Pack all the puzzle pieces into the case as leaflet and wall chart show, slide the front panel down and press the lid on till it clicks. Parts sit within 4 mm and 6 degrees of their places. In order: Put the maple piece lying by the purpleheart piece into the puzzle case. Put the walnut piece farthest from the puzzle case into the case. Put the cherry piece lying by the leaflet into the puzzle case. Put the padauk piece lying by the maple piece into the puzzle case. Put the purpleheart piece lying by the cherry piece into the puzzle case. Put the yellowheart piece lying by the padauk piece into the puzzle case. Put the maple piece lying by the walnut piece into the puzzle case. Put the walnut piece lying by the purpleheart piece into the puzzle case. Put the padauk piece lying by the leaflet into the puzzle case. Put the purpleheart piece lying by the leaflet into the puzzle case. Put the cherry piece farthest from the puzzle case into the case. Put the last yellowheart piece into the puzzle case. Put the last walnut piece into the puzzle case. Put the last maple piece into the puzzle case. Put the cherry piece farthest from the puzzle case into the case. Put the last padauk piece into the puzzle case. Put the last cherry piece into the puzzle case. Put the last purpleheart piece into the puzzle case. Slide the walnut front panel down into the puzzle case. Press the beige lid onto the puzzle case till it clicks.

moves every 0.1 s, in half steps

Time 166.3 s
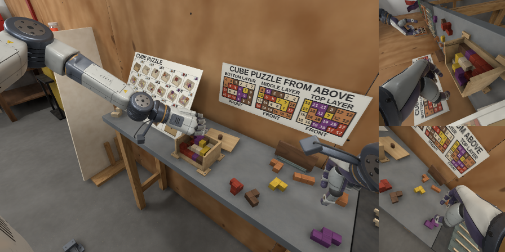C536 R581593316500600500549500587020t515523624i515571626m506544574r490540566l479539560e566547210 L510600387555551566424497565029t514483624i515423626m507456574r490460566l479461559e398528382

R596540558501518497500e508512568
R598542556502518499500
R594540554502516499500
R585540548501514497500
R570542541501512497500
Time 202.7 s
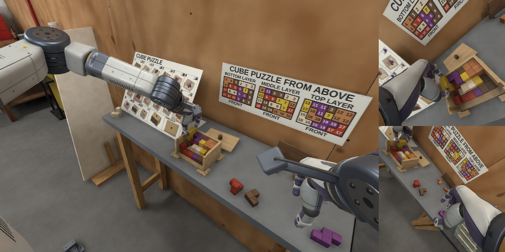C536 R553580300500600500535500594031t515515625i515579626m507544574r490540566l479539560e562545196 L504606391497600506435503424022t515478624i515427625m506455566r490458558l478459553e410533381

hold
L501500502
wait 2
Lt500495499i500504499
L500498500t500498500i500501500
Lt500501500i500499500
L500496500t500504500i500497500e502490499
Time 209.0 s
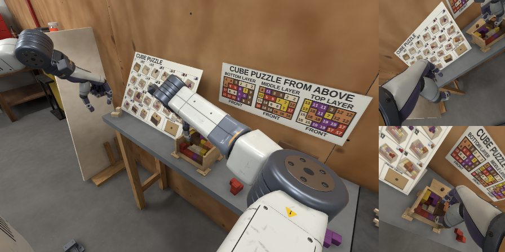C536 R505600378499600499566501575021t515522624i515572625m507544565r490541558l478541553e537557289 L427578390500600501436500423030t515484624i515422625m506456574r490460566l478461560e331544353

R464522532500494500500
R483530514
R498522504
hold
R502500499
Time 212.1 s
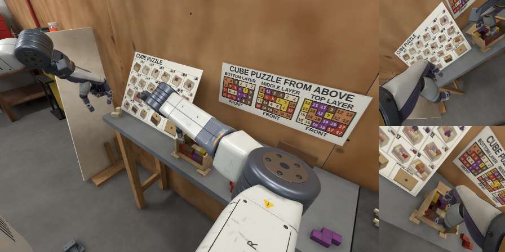C536 R501604381504600501563497578027t515517624i515576625m507544571r490540562l478540556e532559292 L427578390500600501436500423030t515484624i515422625m506456574r490460566l478461560e331544352

R500490500r500500502
Rr500500502
Rr500500502l501500501
R502496499r500500502 L503502501499498498500t500494500i500506500
R510484486r500500502l500500501 L523510498501494497500t500488500i500512500
R522472468500498500500l500499501 L549518493503486493500t500488500i500512500
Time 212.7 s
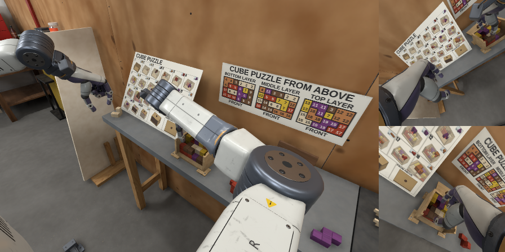C536 R501602380504600501562497578027t515517624i515576625m507544574r490540565l478540558e533558292 L428579390501600500437501422021t515478625i515428625m506456574r490460566l478461560e332544354

R541470440500494500500 L575528489505476489500t500489500i501512500
R557474417498492501500 L596536487506466484500t500489500i501511500e577450568
R567476400499490503500l501500501e585490409 L611542484507458478500t500497499i500505499m500500499l501500499e607446584
R570474393499488503500e584486393 L613542485509450474500t500497500i500504500m499500500l501500500e643452586
R570472391498486501500e577486383 L614546482511448473500t500498499i501503499m499500500
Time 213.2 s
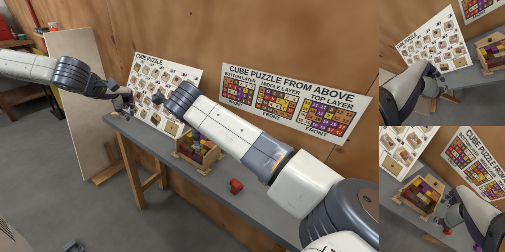C536 R515595358503600501556497583027t515517624i515576625m507544574r490540566l479539559e552555272 L453588387515599508466513407002t515466624i516442625m506456574r490460566l479461559e355532372

R572472389497486502500e567486376 L611544484511446473500t500494498i501507498m500500498r500500498l500500498
R573474391497484502500e555486369 L612544483509444472500t500499500i500501500m501500500r500500501l499500500
R571474392499484503500e546484359 L614544482509446472500t500497499i500503499m501500499r500500499l500500499
R572474389499484503500 L616544481511450473500t500497499m500500497r500500497l501499498
R570472391499486503500 L610544482508454477500t500501500i500499500m500500501r500500501l501500501
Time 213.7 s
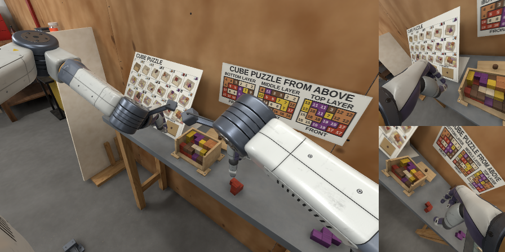C536 R534588330501600501545498590027t515517624i515576625m507544574r490540566l479539560e566552237 L483600383529591528516524404000t515461623i517447624m507456572r490460564l479461558e404536383

R568472392498488501500 L596542487506464481500t500498500i500501500m499500500r501500500l501500500
R565474397498488501500 L576542491505474487500i500502500m500500498r500499498l500500498e598546473
R555478411498490501500 L546540500503486493500r500500497e563528478
R546480426498492501500 L522536504501494497500t499504501i499496501m500500503r500500502l500500502e532520487
R536486446 L508524509t499503501m500500502r500500502l500500502e511514495
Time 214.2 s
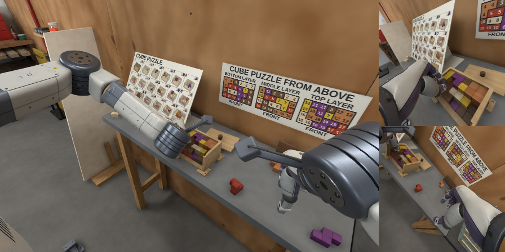C536 R550582305500600500536499593027t515517624i515576625m507544574r490540566l479539560e564547203 L501610382531587538538525411000t515461623i517447624m506456571r490460563l479461557e427547377

R525488463498498501500 L507508510t500502501m500500502r500500502e502506499
R514494481 Lm500500501r500500501l500500501
hold
R502502499500500500500 L498500497m500500501
L494496495
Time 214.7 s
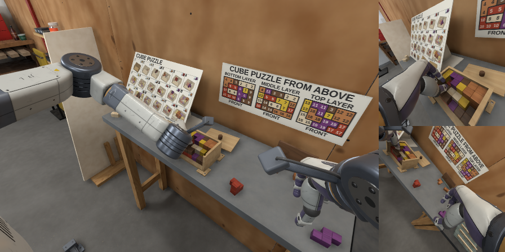C536 R553580300500600500535500594027t515517624i515576625m507544574r490540566l479539560e562546196 L501611383532587538538524411000t515463624i516444625m506456574r490460566l479461559e427548377

L492478491
L492456491
L492446491
L492452491e493470505
L497470495
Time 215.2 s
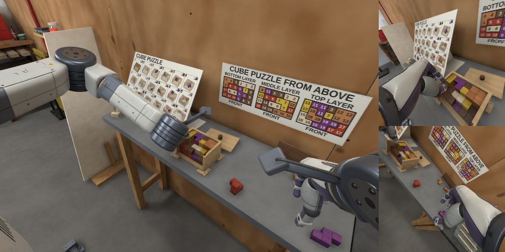C536 R553581300500600500535500594027t515517624i515576625m507544574r490540566l479539560e562546196 L499601381532587538538524411000t515463624i516443625m506456574r490460566l479461559e425543378

hold
L500500500
hold
L498498501t500506500i499493500
L488490511500496500500t500514500i499485500
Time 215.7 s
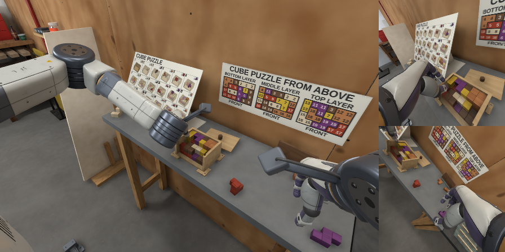C536 R553581300500600500535500594027t515517624i515576625m507544574r490540566l479539560e562546196 L499600381532587538539524411003t515466624i516440625m506456574r490460566l479461559e425542378

L473482524498494501500t500513500
L449488543494488502500
L430500561490482502500e428496519
Re500498500 L416510573487476502500e419494517
L408510578485472503500e413496514
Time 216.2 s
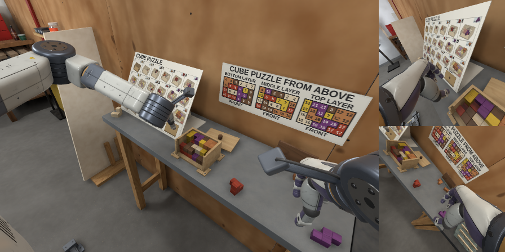C536 R553580300500600500535500594027t515517624i515576625m507544574r490540566l479539560e562546196 L482599395525590535551518416020t515477624i515429625m506456574r490460566l479461559e411541382

L407508579483470504500e416498509
L408512581481466504500e427500504
L409510580481464504500e432500501
L409508580482464505500e438502499
L407508584481464504500e452502497
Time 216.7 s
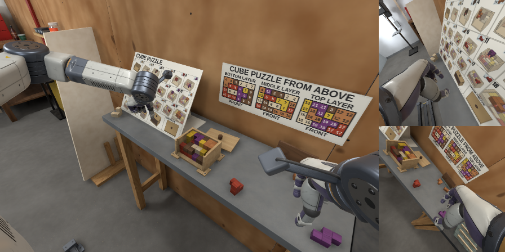C536 R553580300500600500535500594027t515517624i515576625m507544574r490540566l479539560e562546196 L457601416512596525575507434020t515477624i515429625m506456574r490460566l479461559e391541383

L408510581481464504500e459502497
L405510581481462504500e469506497
L406508582482464505500e478500496
L406512582482466505500
L408510581483468504500
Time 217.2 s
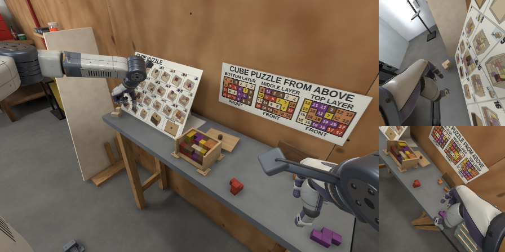C536 R553581300500600500535500594027t515517624i515576625m507544574r490540566l479539560e562545196 L432605437503600509592501460020t515477624i515429625m506456574r490460566l479461559e383541382

L412508576485472503500
L416510573488476504500
L428516562492482503500
L445524548494488502500e522508504
L469532526
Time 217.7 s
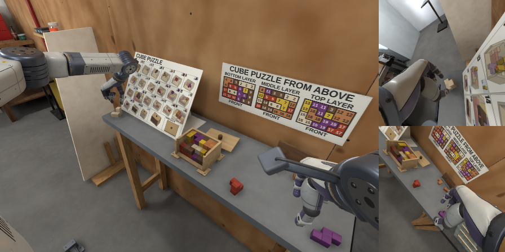C536 R553581300500600500535500594027t515517624i515576625m507544574r490540566l479539560e562545196 L413609452501600500597499477020t515477624i515429625m506456574r490460566l479461559e386544383

R500500500 L491532511501498502500
L498522501
hold
L502500499
hold
L503502501
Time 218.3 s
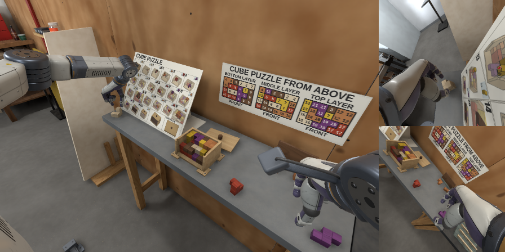C536 R553581300500600500535500594027t515517624i515576625m507544574r490540566l479539560e562545196 L413613453500600500597500478020t515477624i515429625m506456574r490460566l479461559e388546383

L504516502
L504528502499502498500t500494500i500504500
L504534502
L501528502500502500500t500495500i500504500
L500516500t500495500i500504500
